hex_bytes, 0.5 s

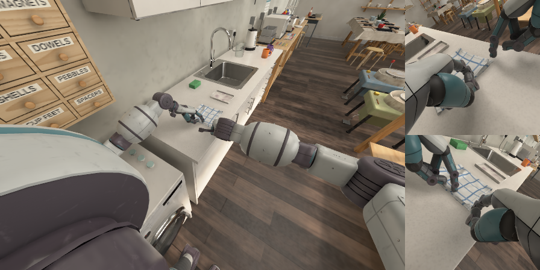R 74 613 530, -9 99 11, 19 -9 98, 0, tips 45 96 117, 40 136 150, 8 50 80. L -70 613 631, 13 99 -5, -82 8 -57, 0, tips 44 -96 117, 40 -136 150, 7 -50 80. Head 33 49. Camera 1534, 0 75 66, 100 0 0

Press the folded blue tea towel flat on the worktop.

80F7FF858800800800FFF800800800800800800800800800802801818800800800FFF80080080080D7FE7FF800800800800800
